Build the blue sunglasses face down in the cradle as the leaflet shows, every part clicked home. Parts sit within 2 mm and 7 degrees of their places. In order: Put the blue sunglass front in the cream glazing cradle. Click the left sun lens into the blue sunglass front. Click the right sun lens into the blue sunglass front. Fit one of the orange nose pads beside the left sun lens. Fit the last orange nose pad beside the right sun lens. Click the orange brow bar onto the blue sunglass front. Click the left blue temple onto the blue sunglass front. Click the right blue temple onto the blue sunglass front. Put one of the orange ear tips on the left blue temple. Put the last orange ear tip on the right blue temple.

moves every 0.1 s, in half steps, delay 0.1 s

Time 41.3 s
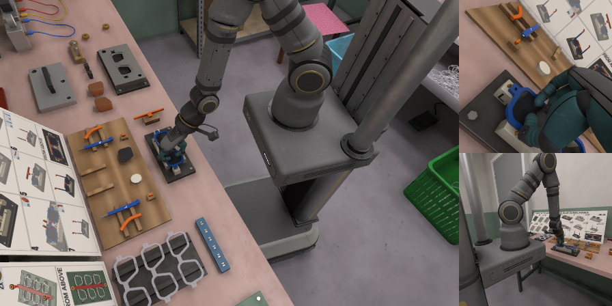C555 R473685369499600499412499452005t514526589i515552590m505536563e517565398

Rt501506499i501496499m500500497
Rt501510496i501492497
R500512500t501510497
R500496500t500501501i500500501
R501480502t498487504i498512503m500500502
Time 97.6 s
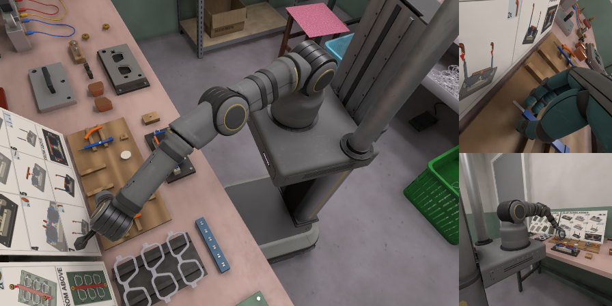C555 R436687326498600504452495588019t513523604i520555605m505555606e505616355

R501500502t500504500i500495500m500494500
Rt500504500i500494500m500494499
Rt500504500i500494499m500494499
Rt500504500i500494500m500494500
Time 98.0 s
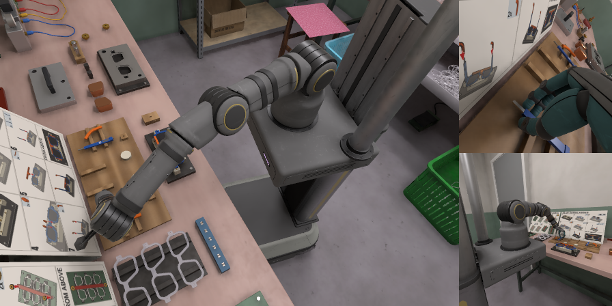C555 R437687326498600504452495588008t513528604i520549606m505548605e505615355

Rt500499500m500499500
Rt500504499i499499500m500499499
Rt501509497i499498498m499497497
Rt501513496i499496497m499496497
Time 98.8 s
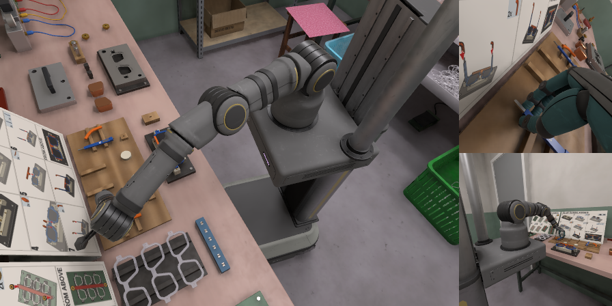C555 R437687326498600504452495588004t513529604i520546605m505546605e505615355

Rt500507498i499496499m500496499
hold
Rm500497499
R499496503
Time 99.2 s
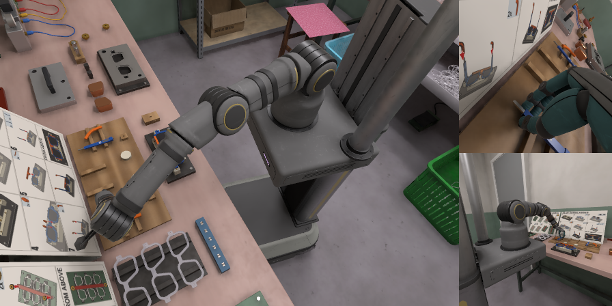C555 R437687326498600504452495588005t513528604i520546605m506546605e505615355

R501482502498500501500
R500464504496498500500
R502450508482494501500
R507444512469488502500t501509498m499496498
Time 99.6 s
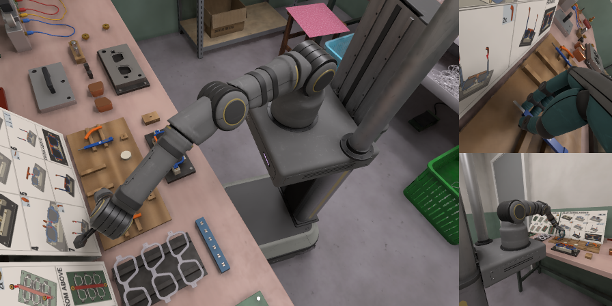C555 R437684327498600503452496588005t512528604i520546605m506546606e505613355

R510444517458484503500t501510497i499496498
R514446520454482503500t502511496i499495498m499495497
R514448520451482502500
R515452519451482502500
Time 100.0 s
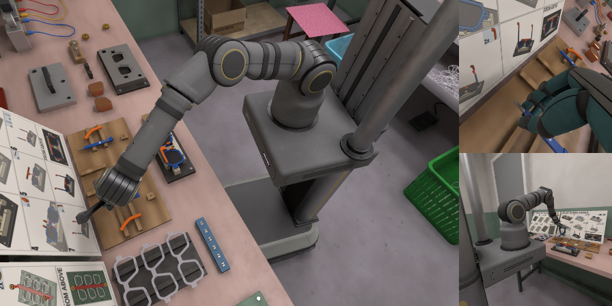C555 R438676328496598482445513582004t513529604i520546605m505546605e503593367

R515454519451484502500
R515458519450484505500
R513460518450484505500
R513462518451484507500
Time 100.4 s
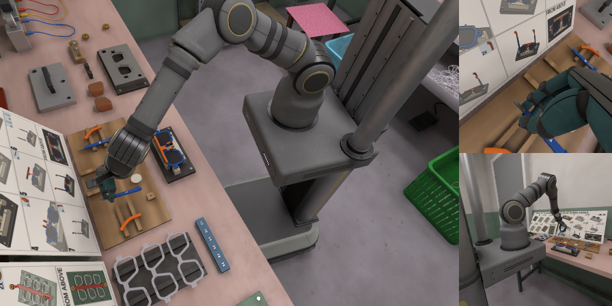C555 R440669330497590456437532571004t513529604i520546605m505545605e505579381

R512466521449484508500
R514468520450484510500
R514470522450484510500
R516472521450484510500
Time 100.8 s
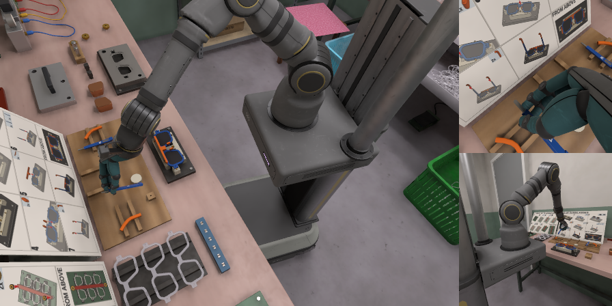C555 R442664331497577436431545556004t513529604i520546605m505545605e509572393

R518476524451486511500
R520478523451486514500
R521480525452486516500
R524482526452484516500e504530592
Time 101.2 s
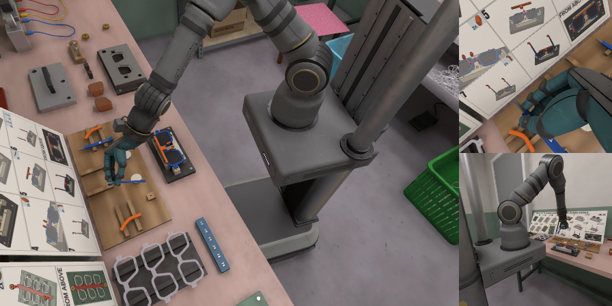C555 R445658335499554416423553535004t513529604i520546605m505545605e512570403

R525486527453484518500e502542598
R527486528452484520500e502552598
R530488529454484524500e502554589
R534490531455484526500
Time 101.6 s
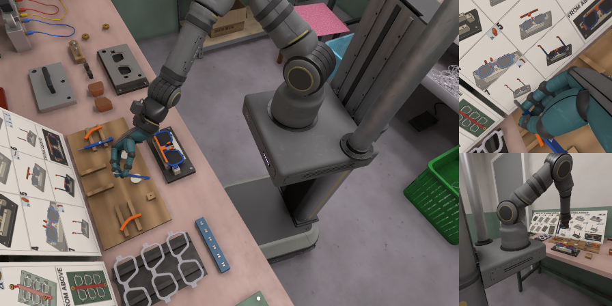C555 R449655338502532405415551515004t513529604i520546605m505545605e513575417

R536496535458482528500t500510497i498494498
R537498537461480529500
R539502540465478531500
R541502541469476534500
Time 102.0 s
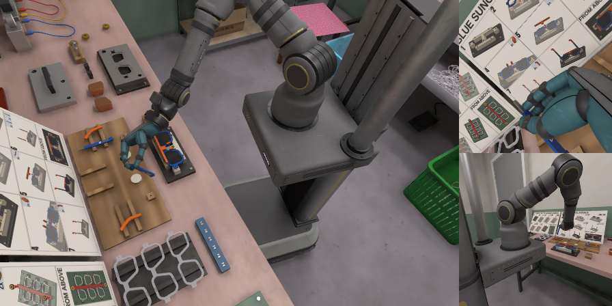C555 R454654344509511401408538496004t513529604i520546605m505545605e513583429

R546504545472474536500
R550504548475472537500
R558506554479468537500
R562510557486466536500
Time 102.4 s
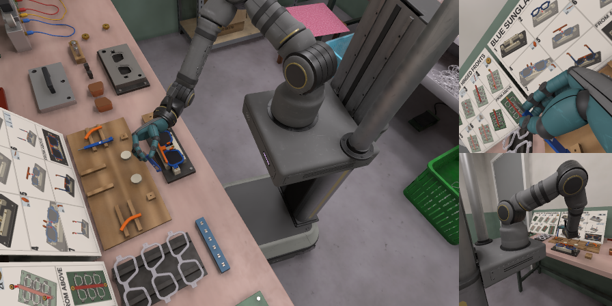C555 R462654351521499402404518479004t512529604i519546605m505545605e514591435

R563520559489466534500
R557530557493468532500
R542542543497474523500
R526546526498482513500
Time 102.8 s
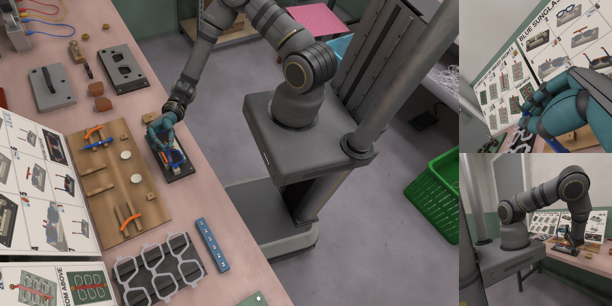C555 R472657360538499408408498462004t512529604i519546605m505545605e515596439

R513536511
R505520504499496503500
R501508502
hold
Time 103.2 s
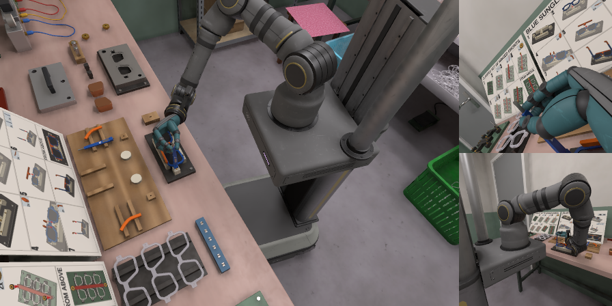C555 R475662362543500410410495457004t512529604i519546605m505545605e514601439

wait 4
R498498497
hold
hold
hold
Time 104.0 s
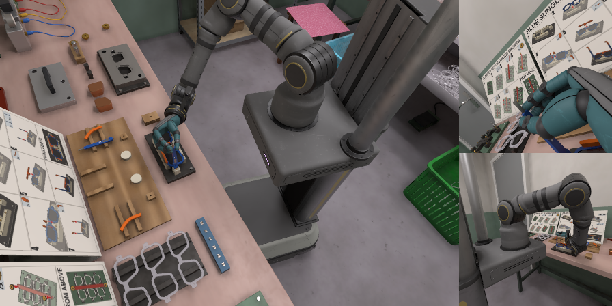C555 R475662362543500410410494457004t512529604i519546605m505545605e514601439

hold
R500502500497504499500
R502502499496506500500
hold
R502502499
hold
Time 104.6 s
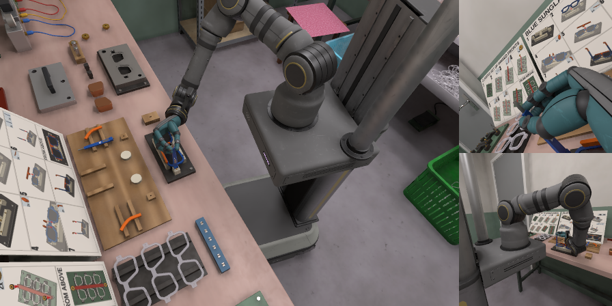C555 R475662362541498409409493459004t512529604i519546605m505545605e514602440

hold
hold
R500500500499500498500
hold
R500502500
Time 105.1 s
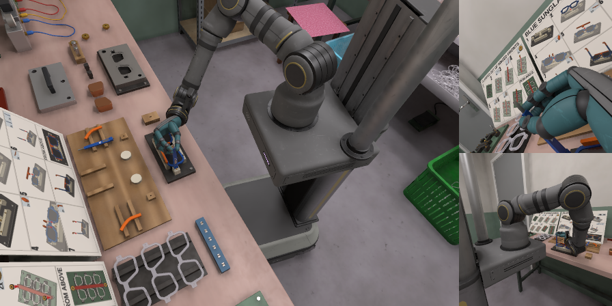C555 R475663362541498409409493459004t512529604i519546605m505545605e514603440

R500504500
hold
R500504500
R500504500
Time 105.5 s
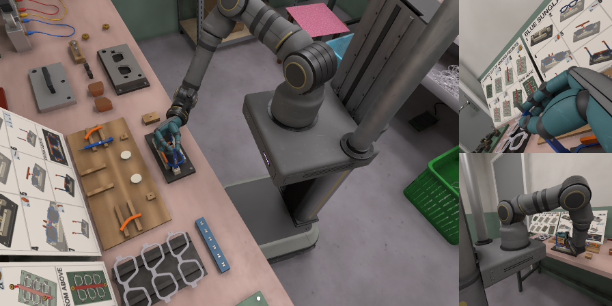C555 R475663362541497409409494459004t512529604i519546605m505545605e514603440

hold
hold
hold
Rt501514495m500493497
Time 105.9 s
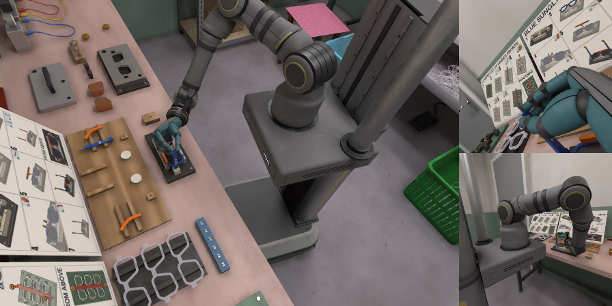C555 R475664362541497409409494459004t512529604i519545605m505546605e514604440

Rt502523490i498490495m499489494
R499500498t503529486i497486493m499486492
R499504498
R499506498m500486492
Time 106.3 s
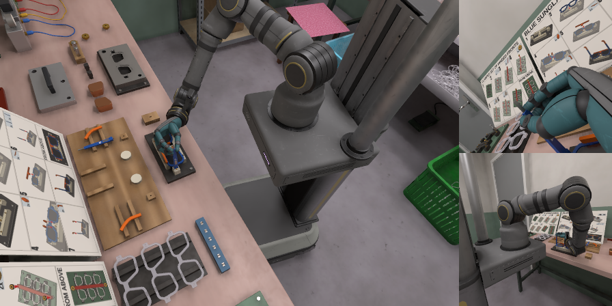C555 R475664362541497409409494459003t512530604i518546605m504545605e514604440

R500510500
R498512501
R498514501
R498516501
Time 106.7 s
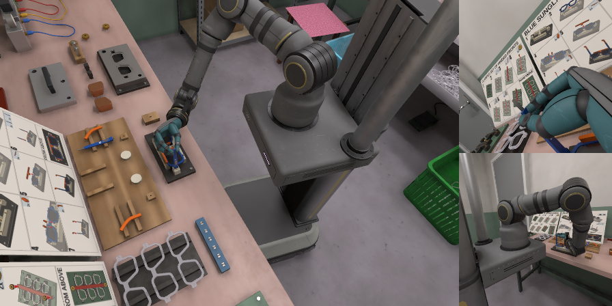C555 R475664362541497409409493459002t514530604i515545605m506545605e514605440

Rt499528486
hold
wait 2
R500502500t498515494i502491496m499493496
R500498500t499500500i500501500m500499500
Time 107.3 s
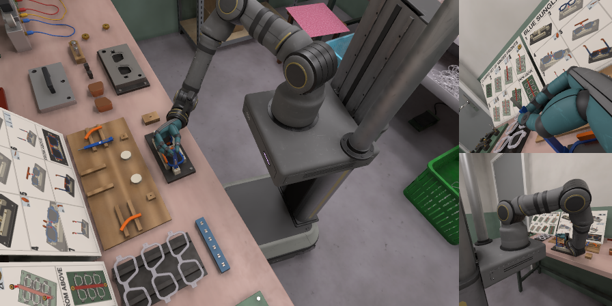C555 R475665362541497409409493459002t516530604i515545605m506545605e513606440

Rt500499500m500501500
Rt500499500i499501500m500501500
Rt500499499i499502500m500502499
Rt499498500i499503500m500503500
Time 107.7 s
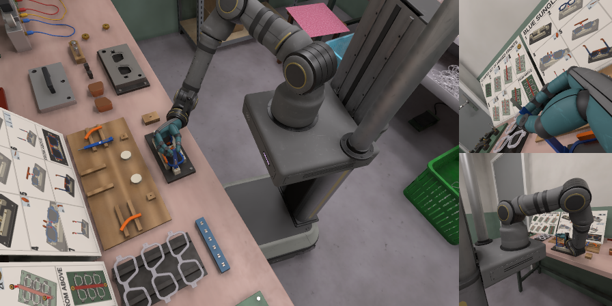C555 R475665362541498409409494459006t516528604i515547605m506547605e514605440

Rt498493500i501508500m500508500
Rt497494500i502508500
Rt497497500
Ri503504501m499502500
